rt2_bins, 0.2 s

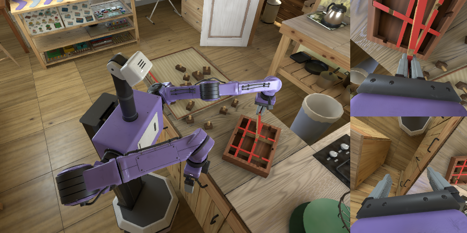R 392 -162 337, 0 0 -100, 0 100 0, 94. L 607 440 148, -1 0 -100, -100 -7 0, 11. Base. Camera 458 -513 1067, -24 61 -75, 93 36 0

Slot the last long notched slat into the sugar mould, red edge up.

0 128 128 128 128 128 128 0 128 128 128 128 128 128 255 128 128 108
